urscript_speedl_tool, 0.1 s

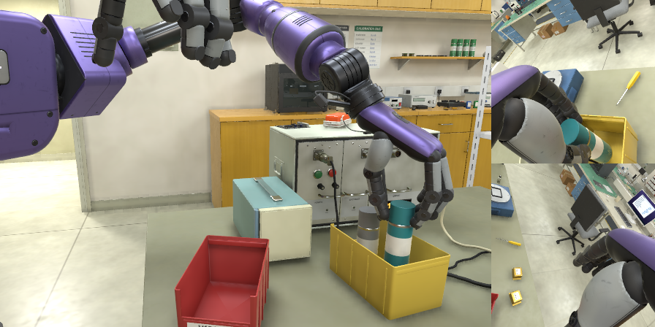R -116 -29 502, 0 100 0, 85 0 -53, 168, tips 26 -18 216, 37 182 218, 7 183 219, -22 184 213, -49 181 180. L 336 299 767, 1 100 -1, -85 1 53, 41, tips 27 -47 217, 37 -114 220, 7 -115 219, -22 -109 213, -48 -112 191. Camera 503, 0 24 97, 100 0 0

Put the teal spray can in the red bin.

speedl(in_tool([0.000, 0.000, 0.000, 0.00, 0.00, 0.00]), a=5) # right
rq_move(0) # right
set_thumb([0.000, 0.000, 0.000]) # right
set_index([0.000, 0.000, 0.000]) # right
set_middle([0.000, 0.000, 0.000]) # right
set_ring([0.000, 0.000, 0.000]) # right
set_little([0.000, 0.000, 0.000]) # right
speedl(in_tool([-0.003, 0.000, -0.193, 0.00, 0.00, 0.00]), a=5) # left
rq_move(215) # left
set_thumb([0.000, 0.000, 0.000]) # left
set_index([0.000, 0.000, 0.000]) # left
set_middle([0.000, 0.000, 0.000]) # left
set_ring([0.000, 0.000, 0.000]) # left
set_little([0.000, 0.000, 0.000]) # left
